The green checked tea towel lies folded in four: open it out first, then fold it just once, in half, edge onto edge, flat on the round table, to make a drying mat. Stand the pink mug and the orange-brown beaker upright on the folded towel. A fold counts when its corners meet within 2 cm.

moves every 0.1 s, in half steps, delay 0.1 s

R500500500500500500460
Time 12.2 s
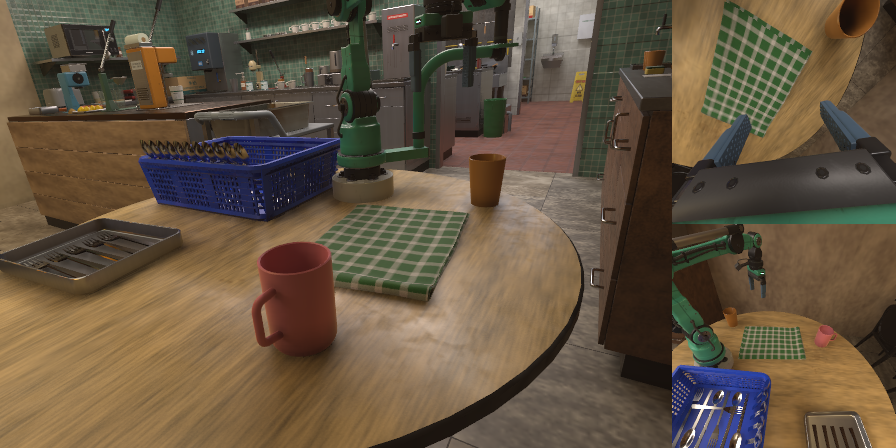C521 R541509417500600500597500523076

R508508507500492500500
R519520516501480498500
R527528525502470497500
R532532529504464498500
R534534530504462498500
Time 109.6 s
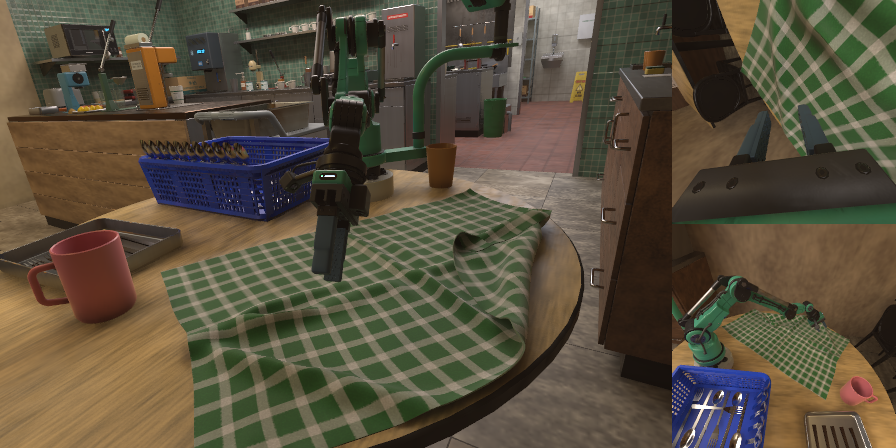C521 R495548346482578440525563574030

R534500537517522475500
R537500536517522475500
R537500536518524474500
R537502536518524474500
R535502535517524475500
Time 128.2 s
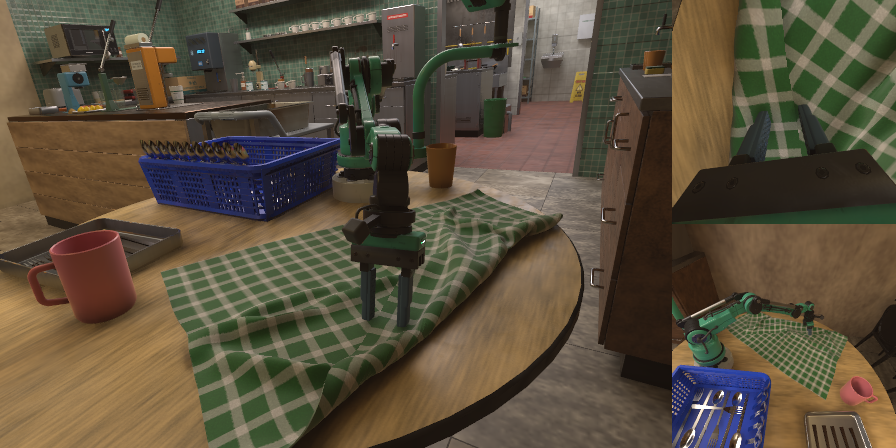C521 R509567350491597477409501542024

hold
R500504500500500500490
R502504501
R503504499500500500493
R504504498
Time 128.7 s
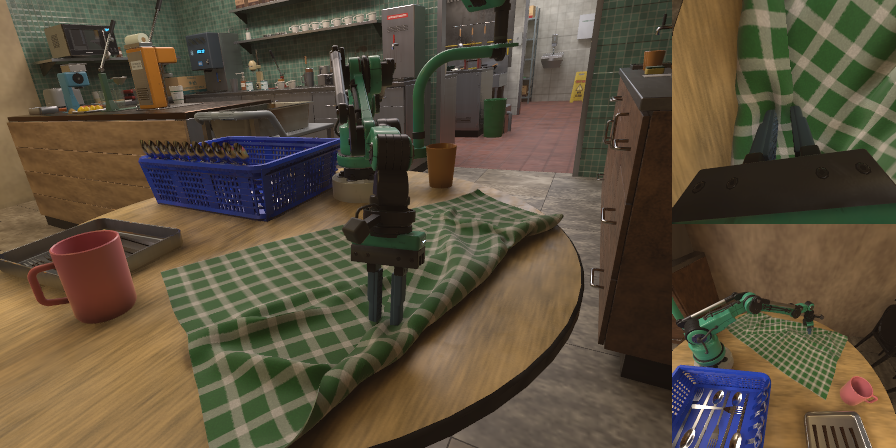C521 R509567350491597477409501542010

R503504499
R503504499502500501503
hold
hold
hold
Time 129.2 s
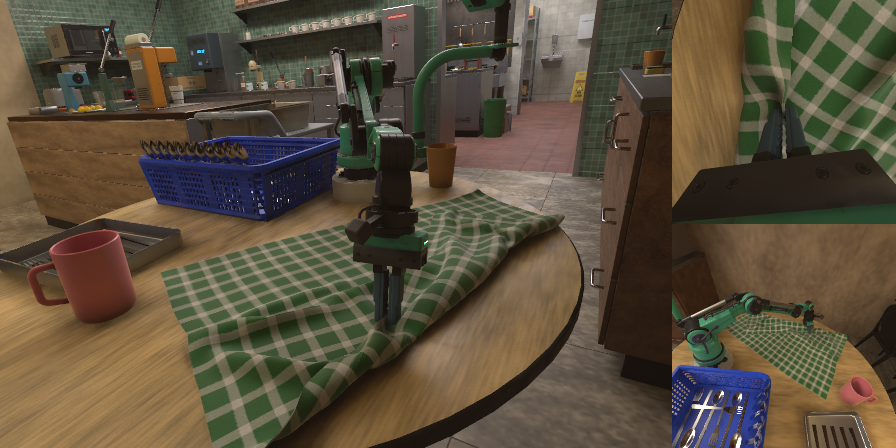C521 R510567350491597478409501542006

hold
R500500500
hold
hold
hold
hold
R500500500500500500495
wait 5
R500492500
R501476503
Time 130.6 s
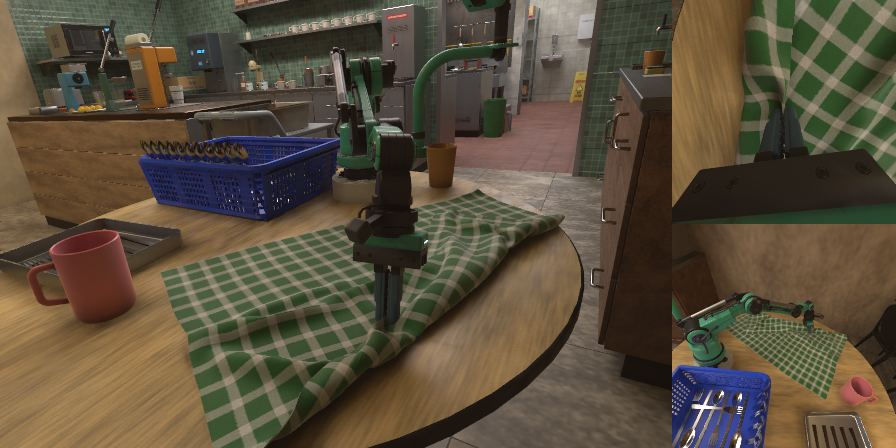C521 R510567350491597478409501542002

R500462504
R499460506
R498470503
R499484502
hold
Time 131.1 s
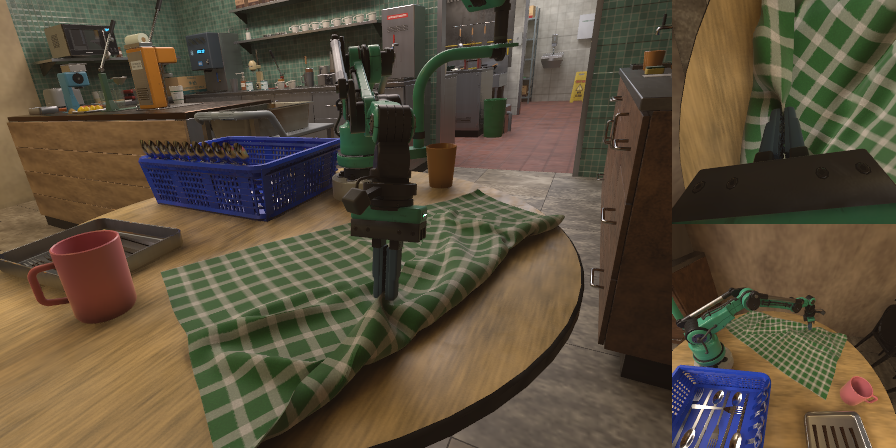C521 R510559351491597478409501542002

hold
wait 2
R497482510507502492500
R493462524514506488500
R487446537520510486500
R485438545519514488500
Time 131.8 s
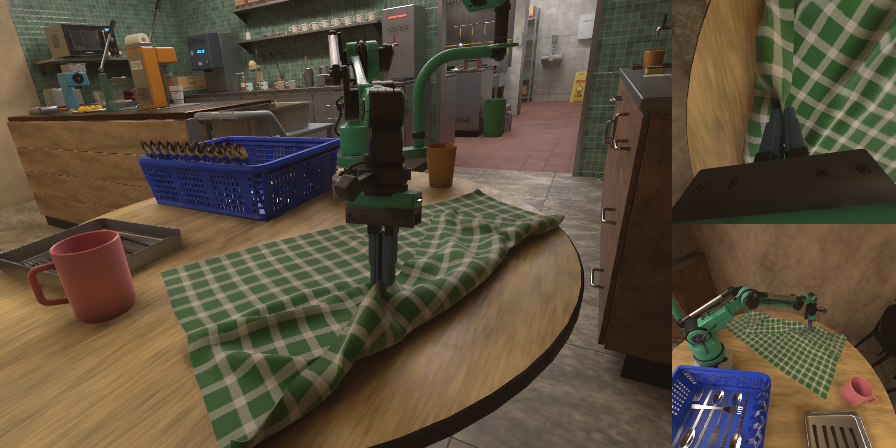C521 R509554353495598483410503543002

R481428559520518491500
R478426568516520496500
R474436578513522498500
R471448587507526500500
R469466594504528500500
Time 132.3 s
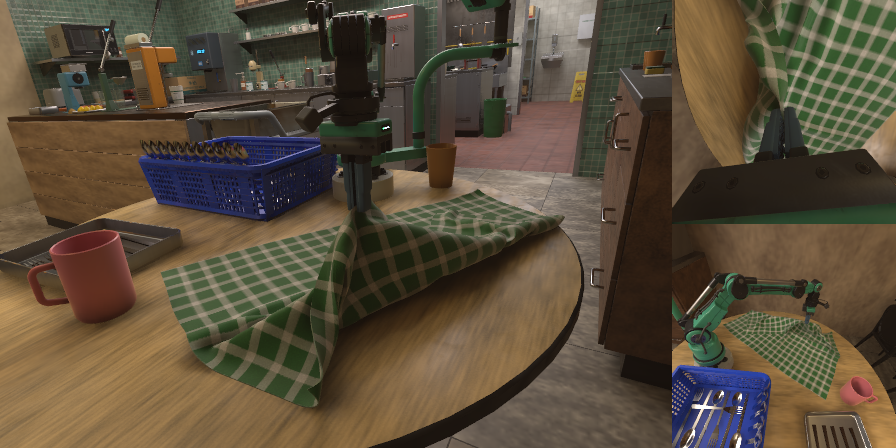C521 R503537369500600498418501558002

R467484597503530499500
R466504599503530499500
R468522595500530500500
R469540594500530500500
R471554587502526501500
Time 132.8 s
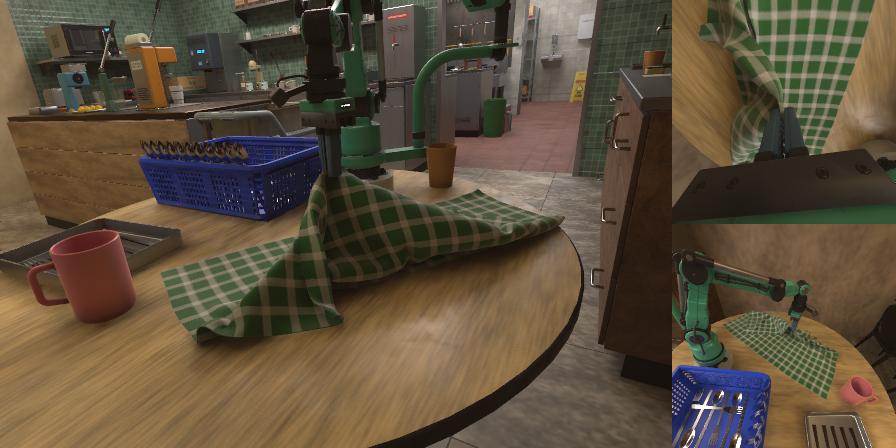C521 R495534394500600500436500577002

R472568577502522501500
R476576567502520501500
R481572554500516500500
R486566547500514500500
R488554535
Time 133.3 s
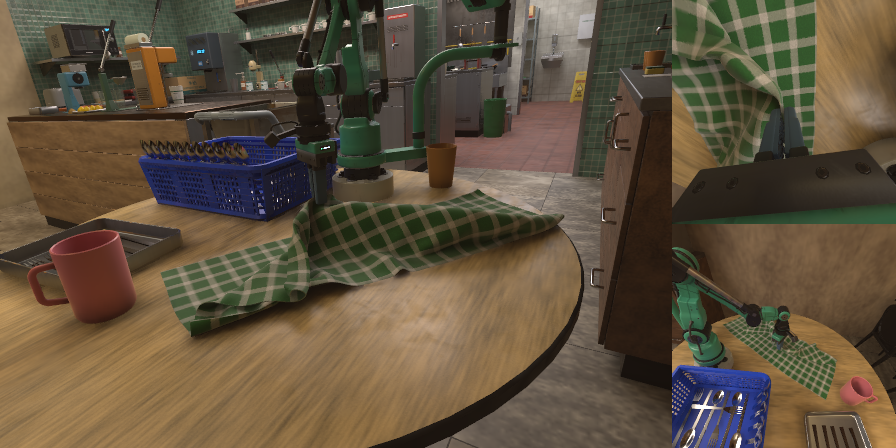C521 R489552414500600500453500588002

R491548527502504501500
R492540521
R493534519500502500500
R496520511
hold
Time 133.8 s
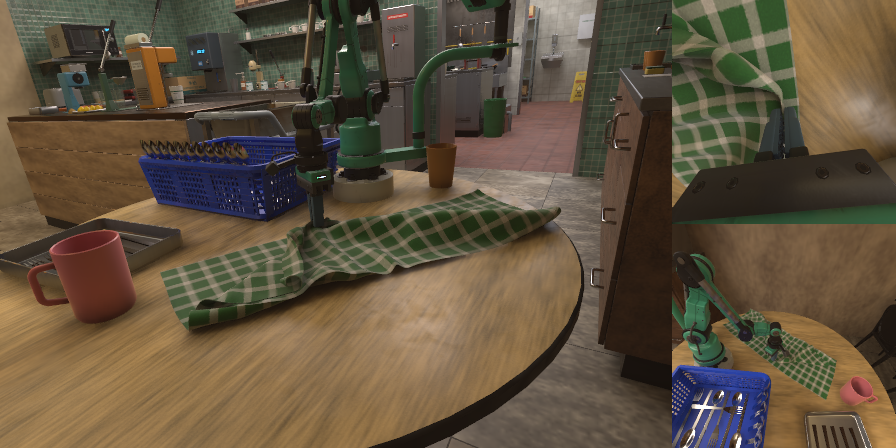C521 R486563421500600500457500590002

hold
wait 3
R500500500500500500526
hold
hold
hold
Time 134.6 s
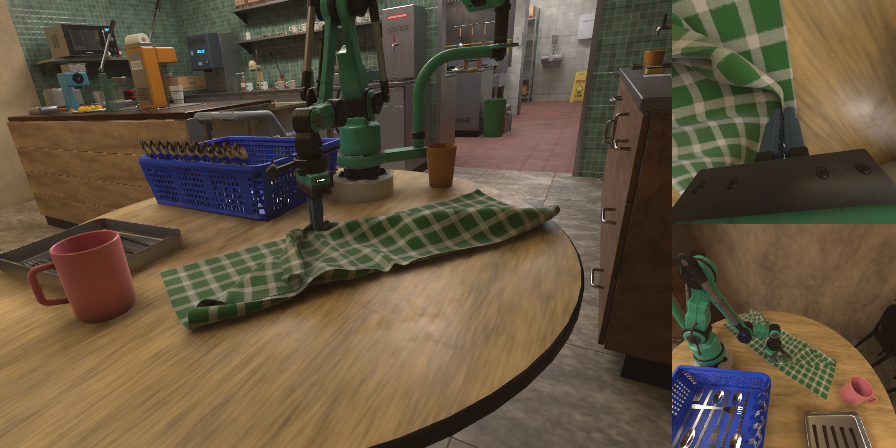C521 R486564422500600500457500590006

hold
hold
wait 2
R501478498
R502458497500502500500
R503450490500504500500
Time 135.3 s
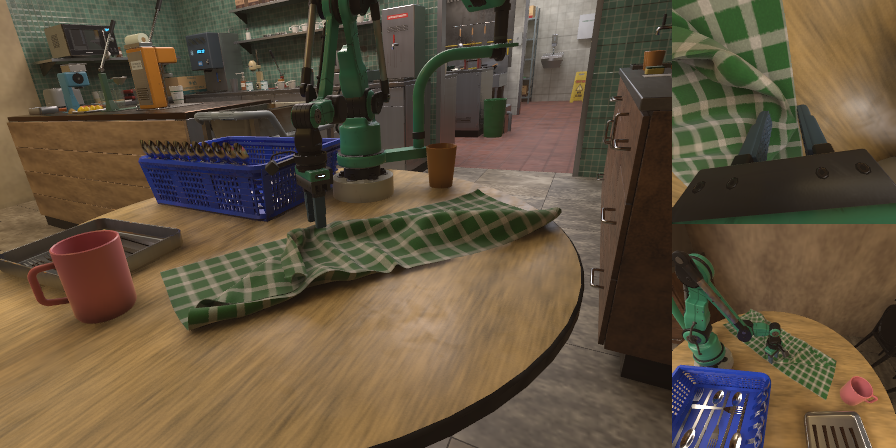C521 R486563421500600500457500590028

R503452483500508500500
R501466479500520500500
R501480479500532500500
R498488476500536500500
R498492473500536500500
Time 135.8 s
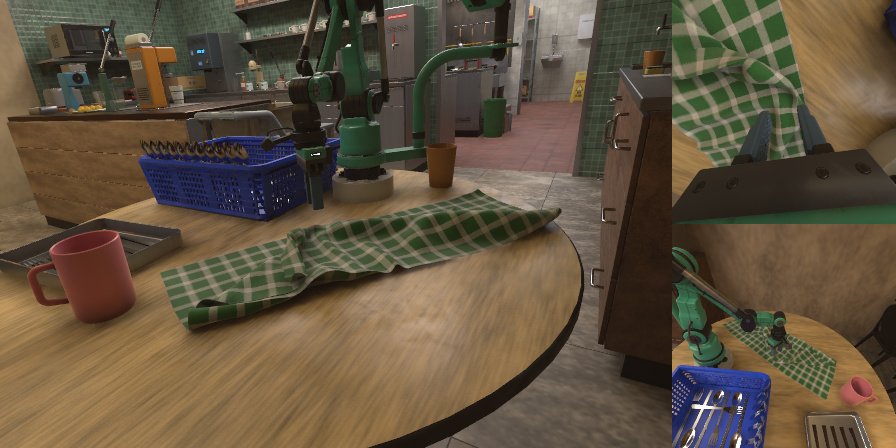C521 R487552417500600500473500596028

R499492471500538500500
R499492471500538500500
R499494471500536500500
R499494471500536500500
R499494471500538500500
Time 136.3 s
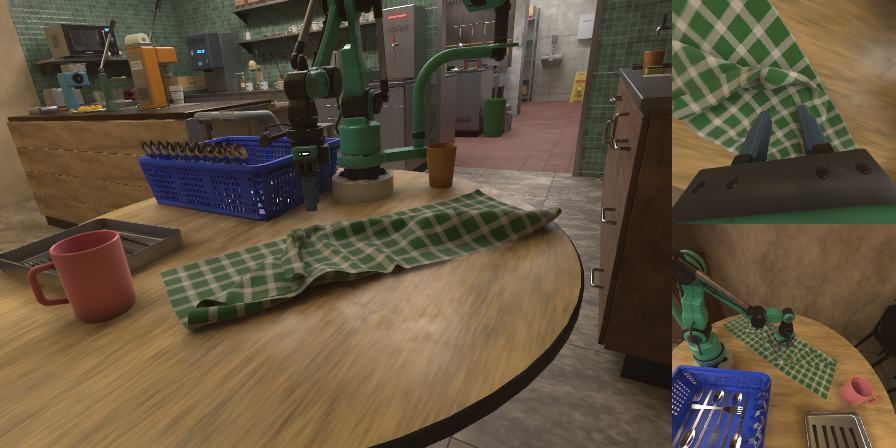C521 R486551410500600500504500600028

R497496470499538502500
R495496469497538501500
R497496470498536499500
R497498470500536500500
R495500469500536500500
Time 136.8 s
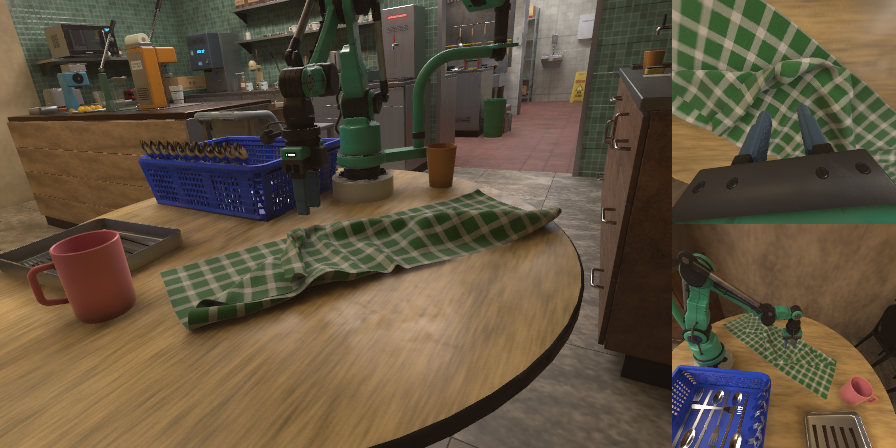C521 R485549401500600500540500592028

R492500470500536500500
R492500467500538500500
R492502467500538500500
R492504467500536500500
R490506466500536500500
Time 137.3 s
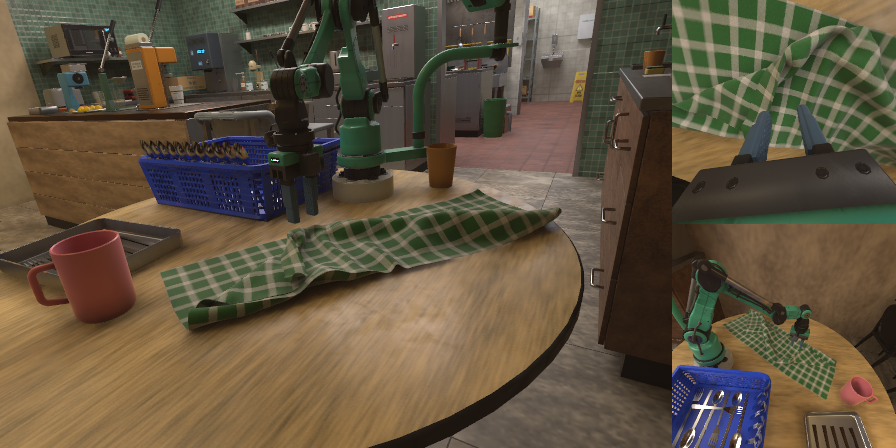C521 R484549394500600500566500575028

R491506464500538500500
R490506466498538499500
R490506466497536501500
R488506465499536502500
R490506466500536500500
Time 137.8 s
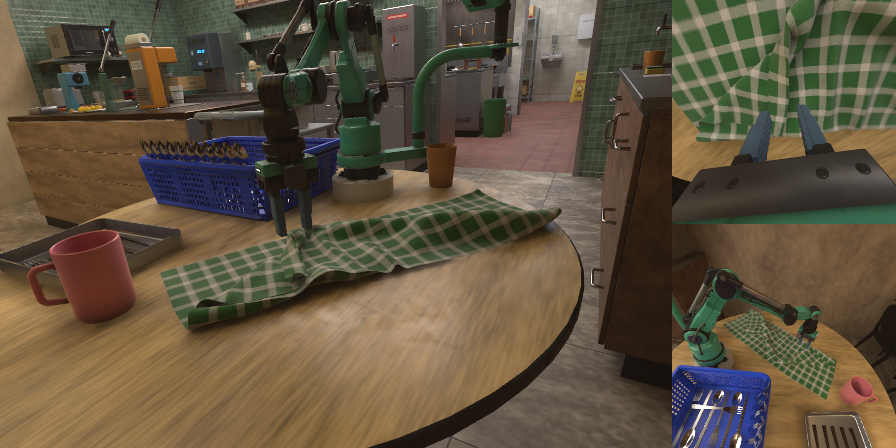C521 R481551384500600500589500546028

R489506468500536500500
R489506468500538500500
R489506468500536500500
R491506472500530500500
R494504482500518500500
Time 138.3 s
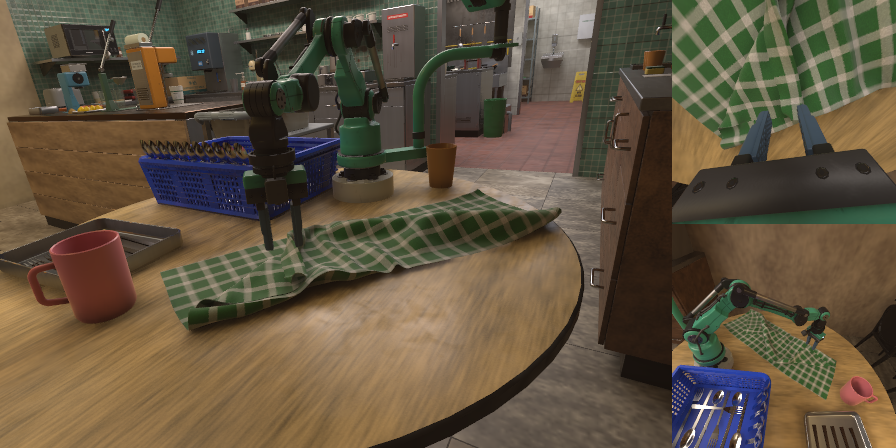C521 R478553375500600500599500515028

hold
hold
hold
R501512494498492499500
R504526489498484499500
R506530487500480500500
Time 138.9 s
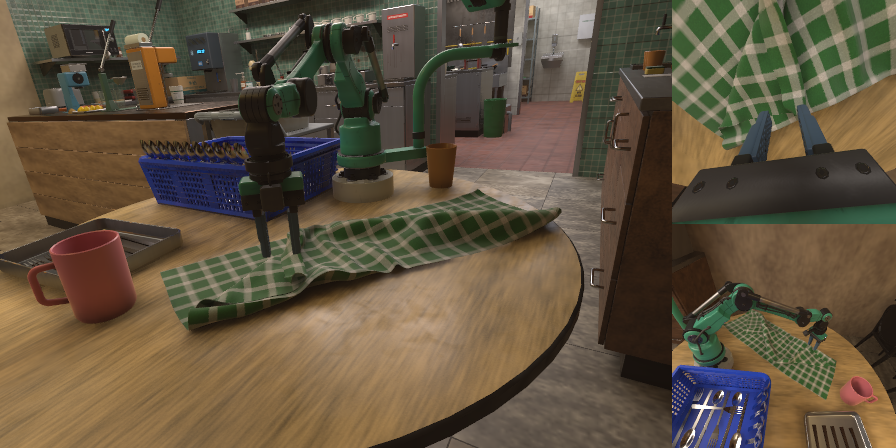C521 R478555373500600500599500513028

R504526489501482498500
R503514495
R501506498500496500500
R500500500
hold
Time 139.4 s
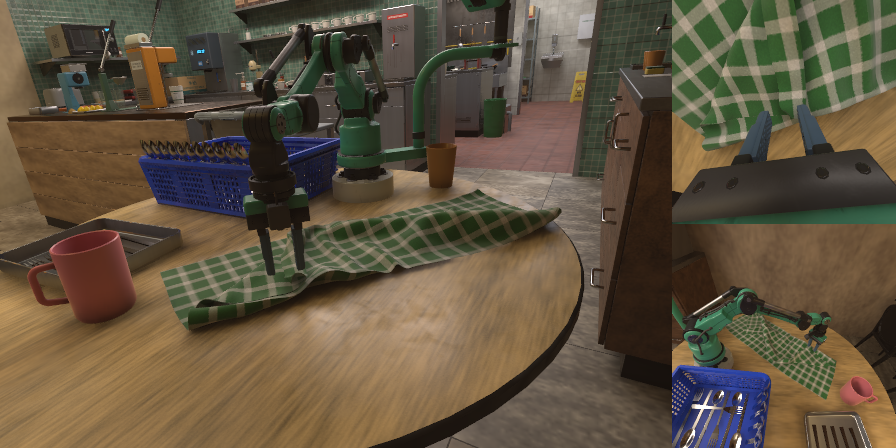C521 R479559371501600500597499523028

R500502500
R502514501
R502524501
R502528501
R502528501
R502526501
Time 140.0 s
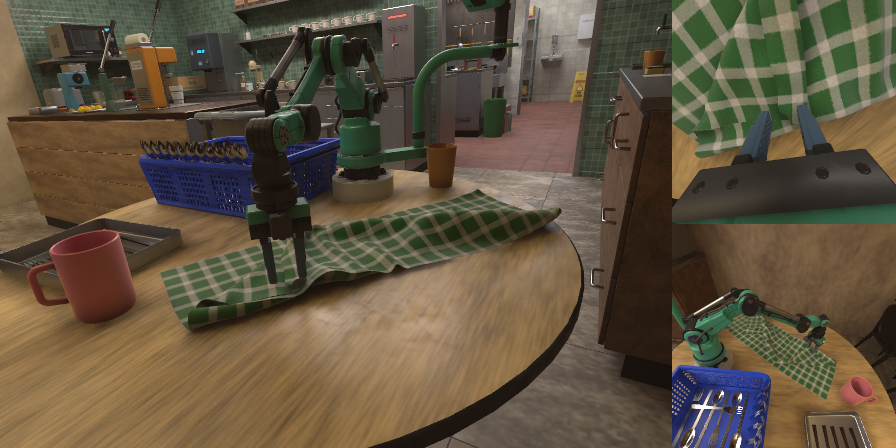C521 R479563371501600500597499523028

R502520501
hold
hold
R500504500500500500490
R500502500500500500490
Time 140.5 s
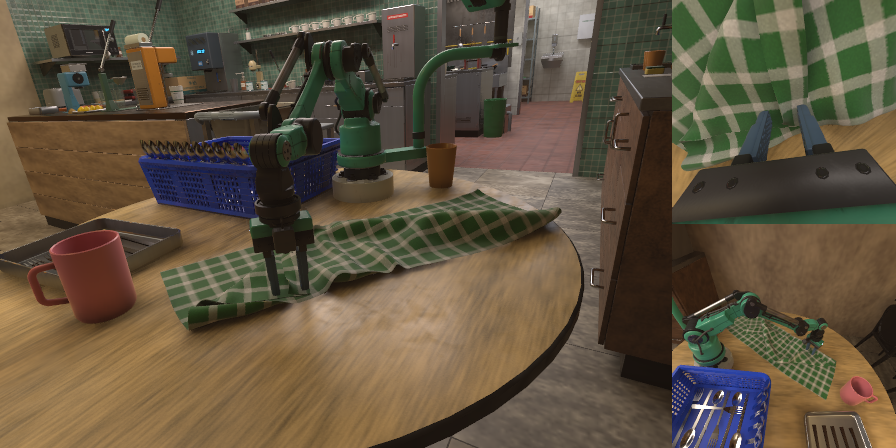C521 R479567371501600500597499523028

R500502500500500500490
hold
R500502500500500500491
R500502500500500500491
R502502501500500500497
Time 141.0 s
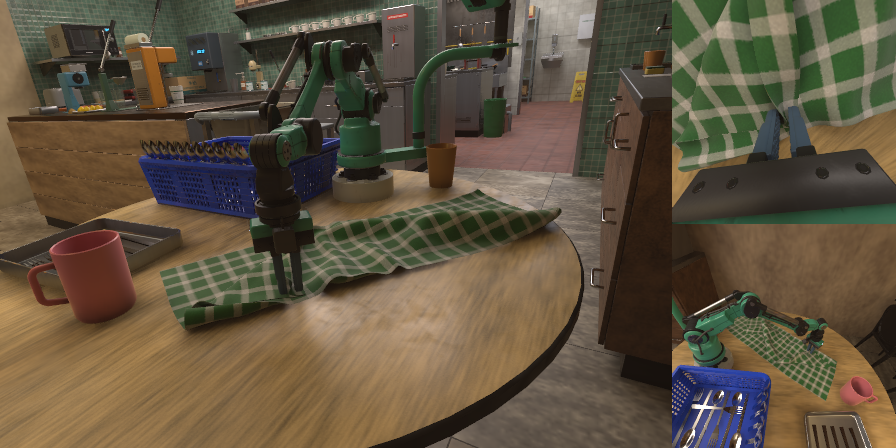C521 R479567371501600500597499523010

hold
R504502500
R503502499500500500495
hold
R500500500
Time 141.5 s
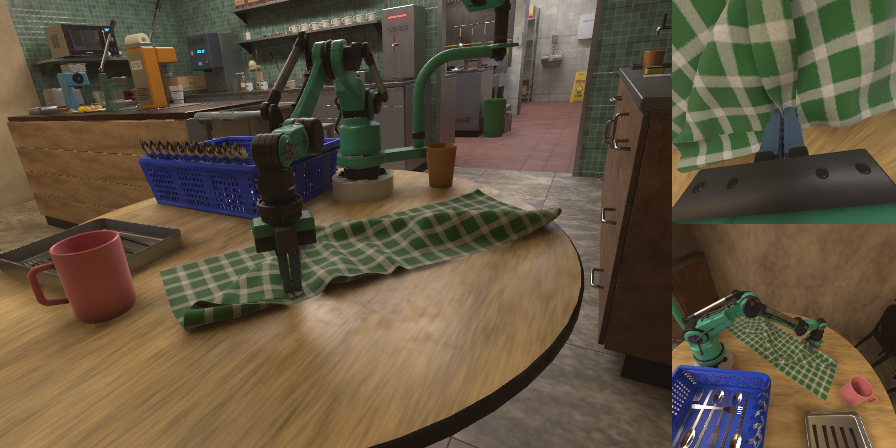C521 R480567371501600500597499523002

R500488500
R500472500
R500458500
R500452500
R500458500
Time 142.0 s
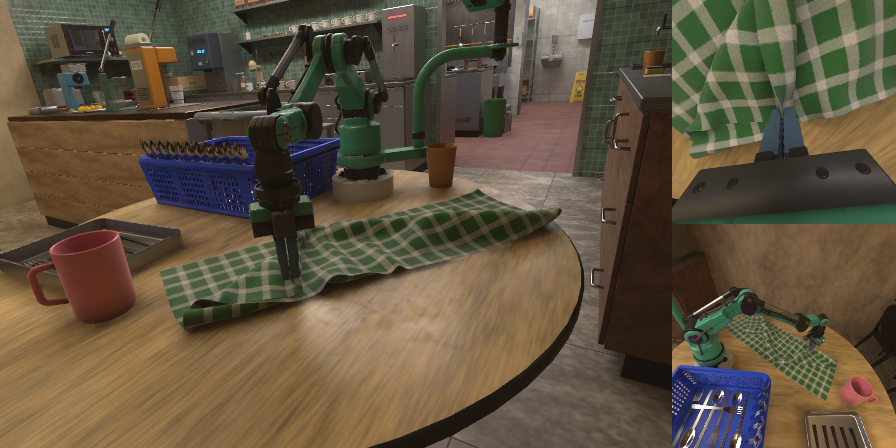C521 R480561372501600500597499523002

R500468500
R500482500
hold
hold
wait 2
R490478501499506502500
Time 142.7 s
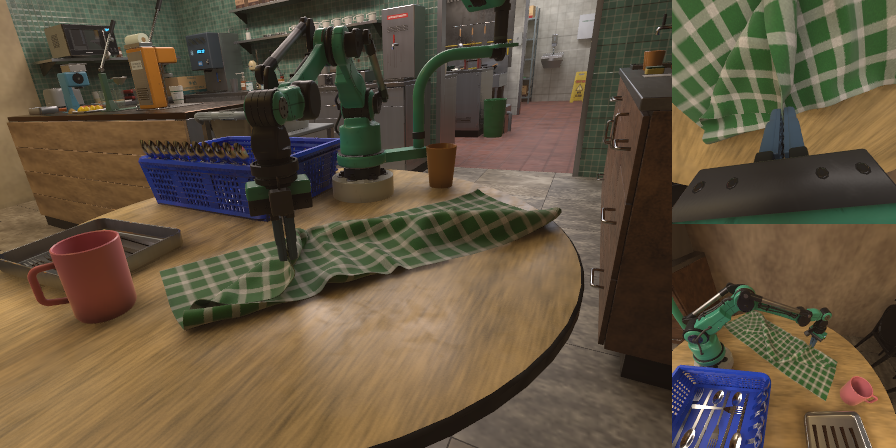C521 R480555372501600500597499523002

R478456501501514503500
R466440503499522502500
R456434504497528501500
R450436505495534501500
R446444505493538503500
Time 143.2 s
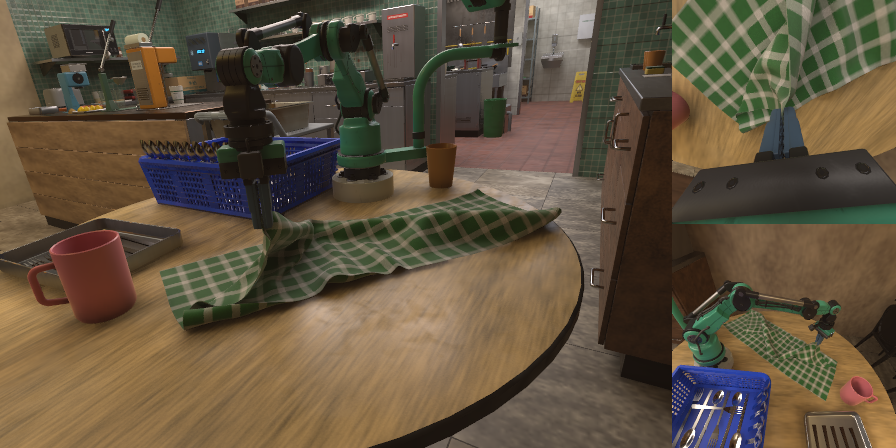C521 R472542372500600499600500506002

R445456506493538503500
R447466510495536501500
R448480513495536501500
R448490513492538502500
R451500515492540502500
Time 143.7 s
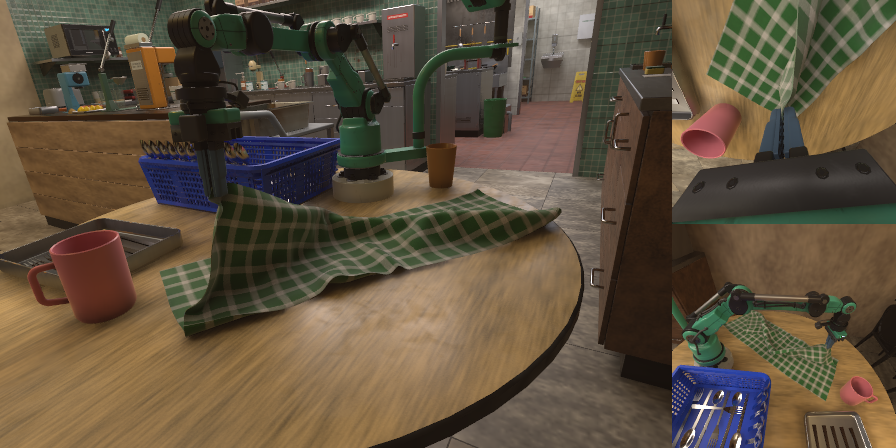C521 R458532375497600494596501472002

R452508518493540503500
R453516521498540503500
R453524523500538504500
R457530525499538506500
R458536526499538506500
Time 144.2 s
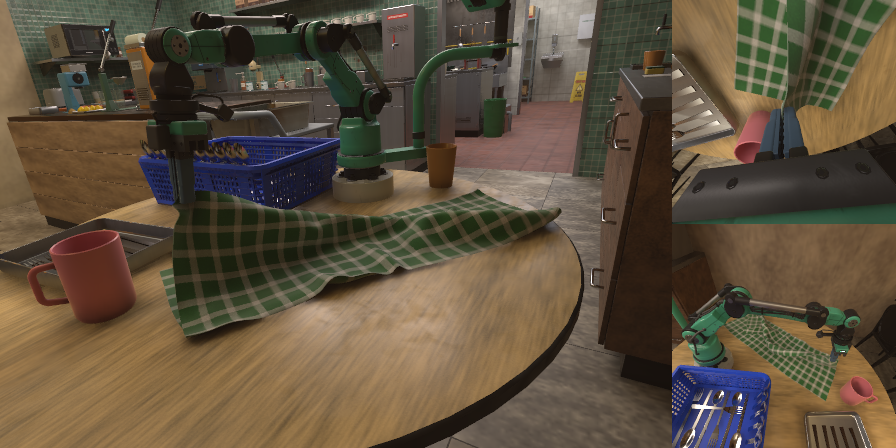C521 R446535379492599492582502443002

R458544526498538503500
R460554527496536502500
R461566530496536502500
R464572532495536501500
R471566529495526501500
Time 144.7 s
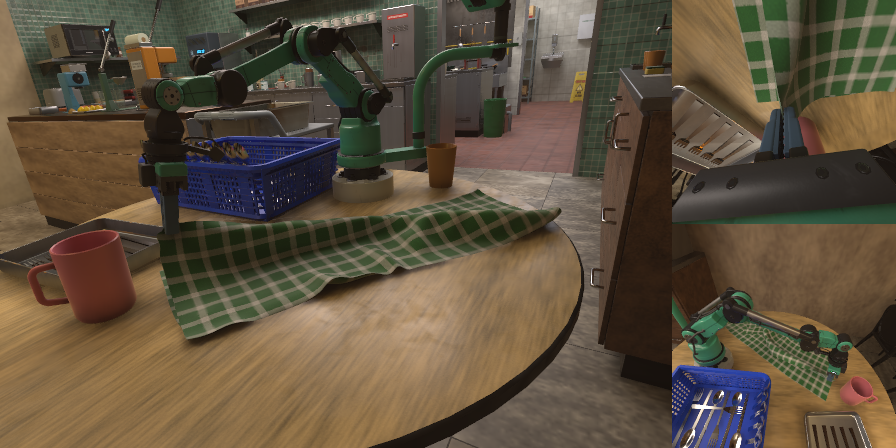C521 R435550387485599493555502416002

R477556523497516501500
R482548517500510500500
R487538513500506500500
R492522509
hold
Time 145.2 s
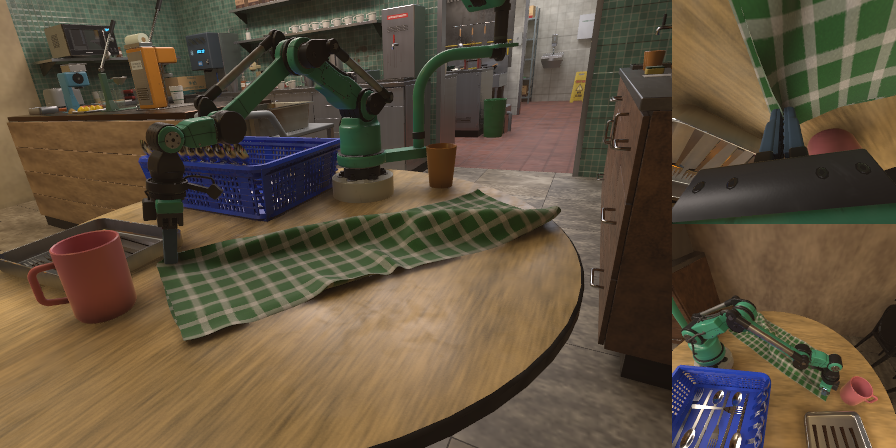C521 R430564393484598493544501410002

hold
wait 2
R500508504
R499514509498500499524
hold
hold
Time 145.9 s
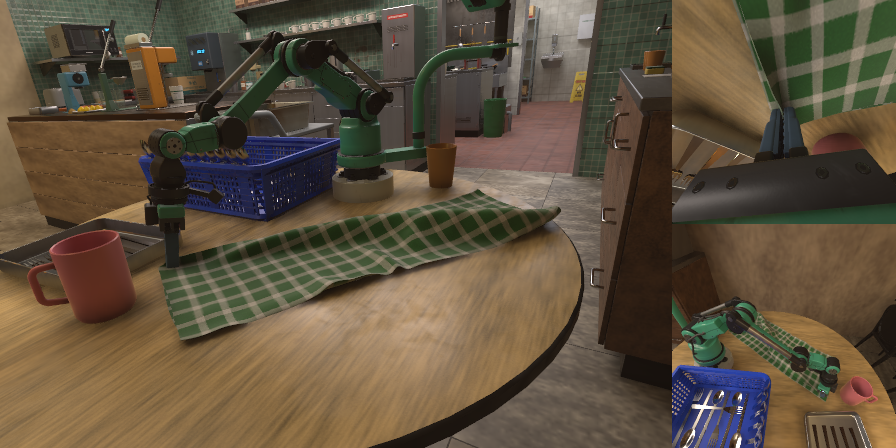C521 R429566394484598492544500410004

hold
hold
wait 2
R503480502
R510458503
R529442506503498499500
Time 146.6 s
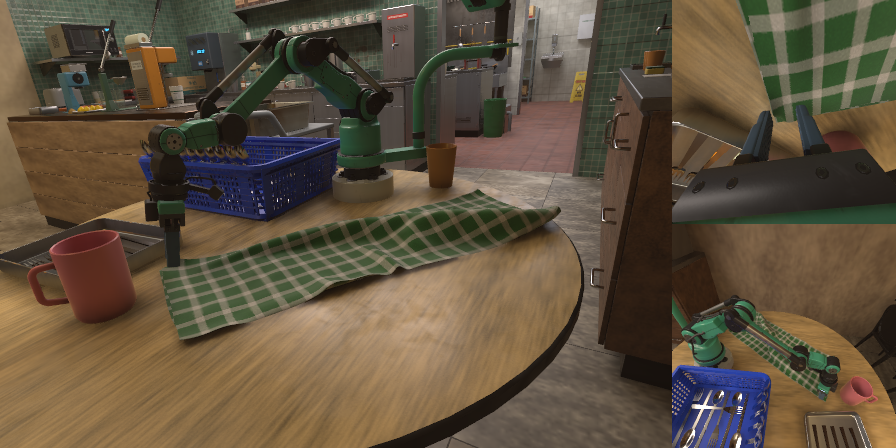C521 R430563394484598492544500410026

R550436509504494498504
R578452514503490495500
R597474517504486493500
R605488519505484491500
R604490521505484491500
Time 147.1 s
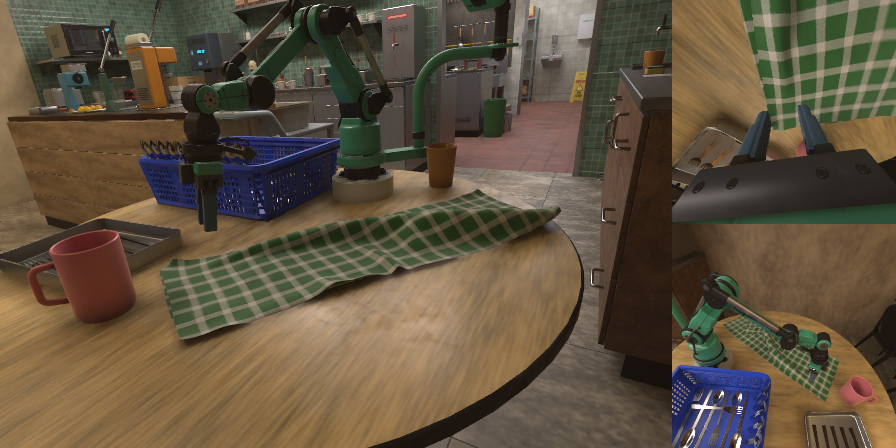C521 R448551397489599494552501414030

R606490522505484491500
R606492522507484492500
R607494524507484492500
R606496526505484491500
R604498530505486491500
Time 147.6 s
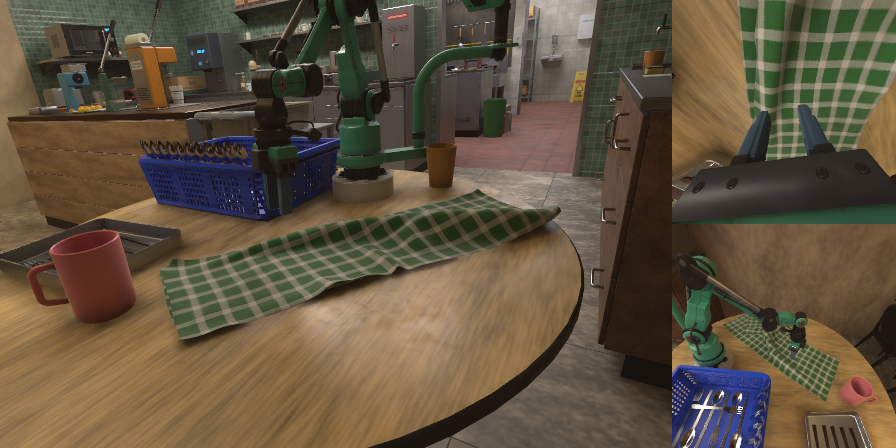C521 R476549404496600498564501423030

R606500533505484491500
R602504536504482493500
R601508538505482496500
R599510541504484498500
R598512543502484497500
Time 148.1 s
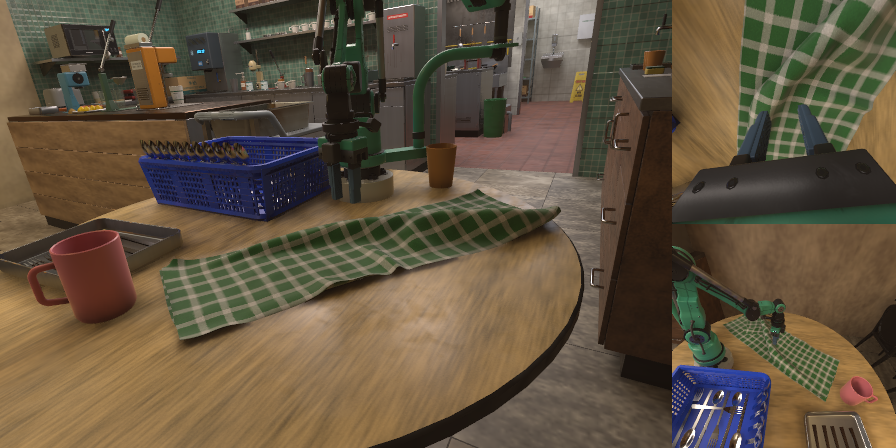C521 R503550413500600502574501433030

R599514545502482497500
R598516547504482498500
R597518549504484498500
R595518548504484498500
R592516546502484497500
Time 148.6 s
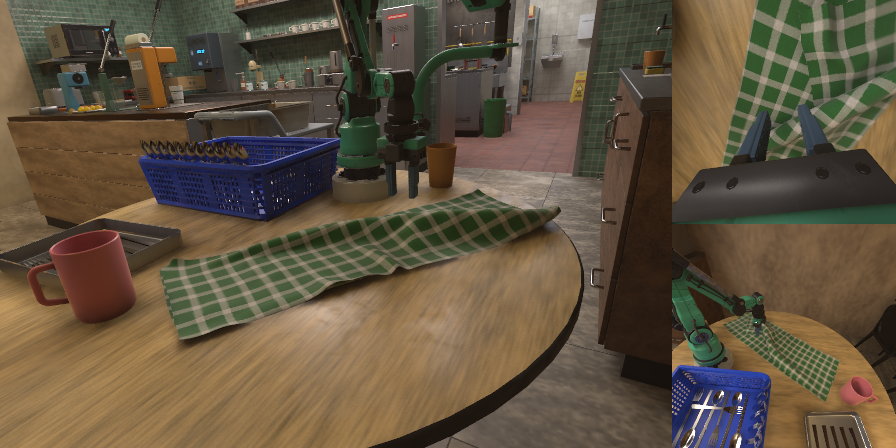C521 R528554425501600504584501445030

R586516543502484497500
R566512533502488497500
R548508522504492498500
R526504511
R510502503
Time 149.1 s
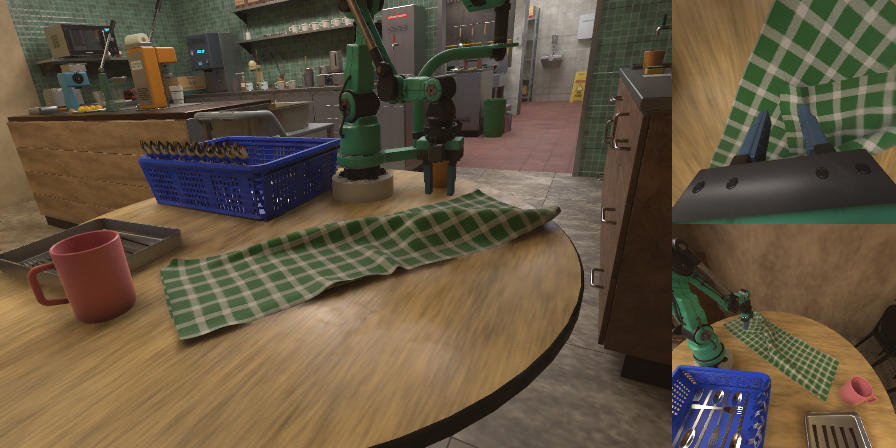C521 R545557434502600506589501455030

hold
hold
R504516505502500497500
R508532507506502494500
R509540508509504493500
R507538509508502495500
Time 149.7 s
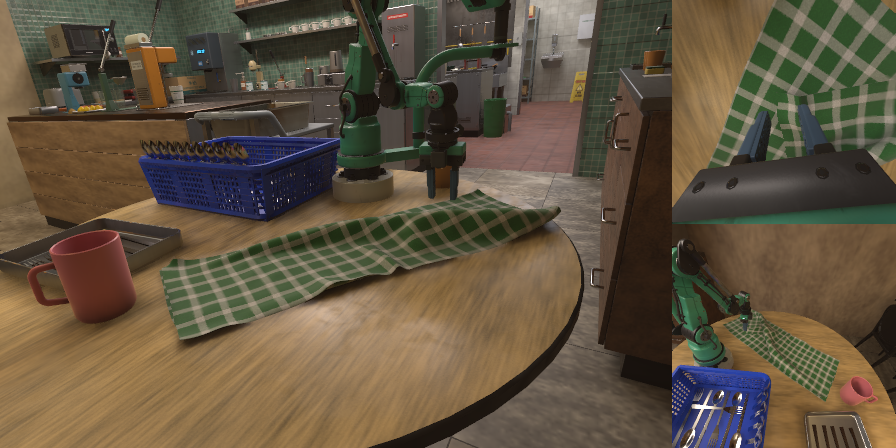C521 R547560435505600508589500454030

R506532506
R502524504501500498500
R500514500
hold
R500504500502500501490
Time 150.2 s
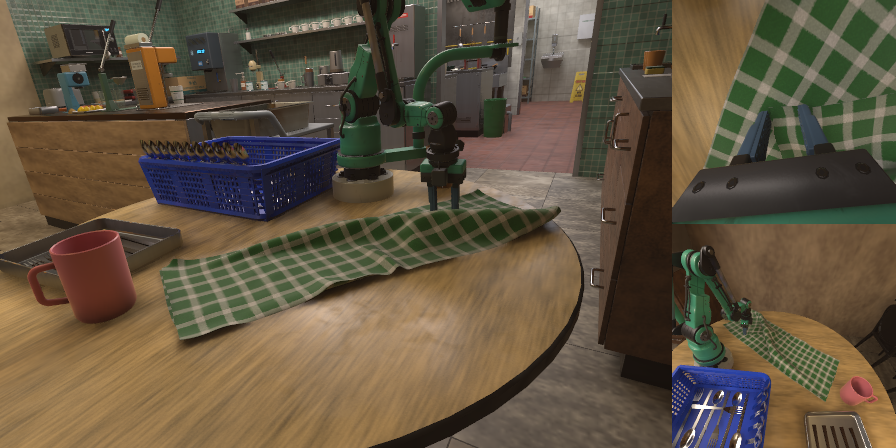C521 R548567436508599511588498453030

hold
hold
hold
hold
hold
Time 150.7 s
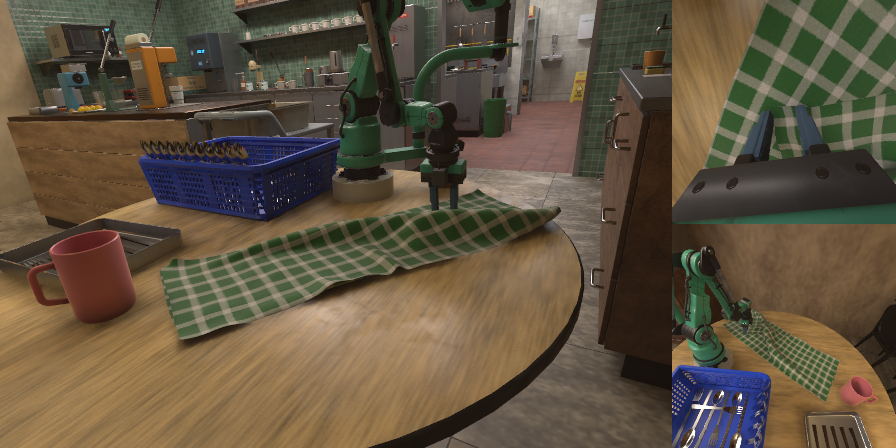C521 R548567436508599512588499453020

R500504500500500500490
R501502498500500500490
R503502499499500502497
hold
R503502499500500500497
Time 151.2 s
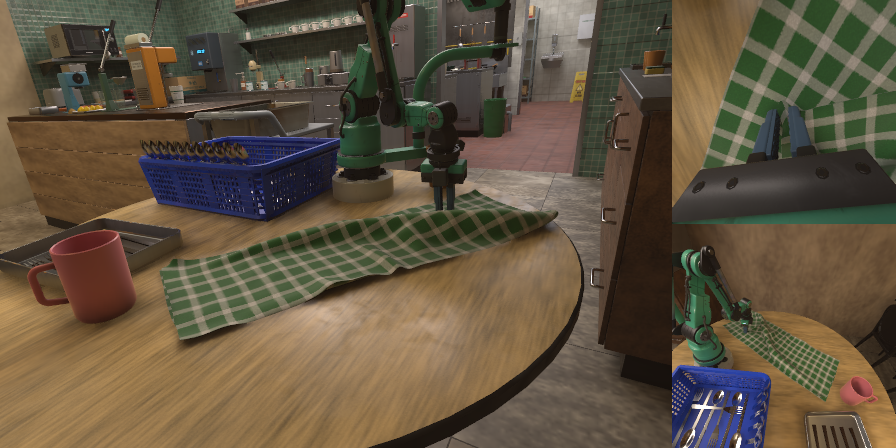C521 R548567436508599512588499453011

hold
R503504499500500500490
hold
R500502500
hold
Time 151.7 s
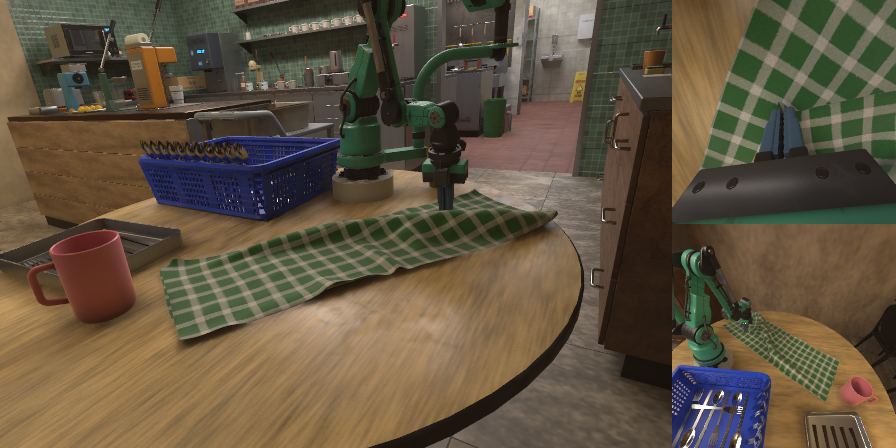C521 R548567436507599511588499453002

R500496500
R500480500
R500470500
R500468500
R500476500
R500488500
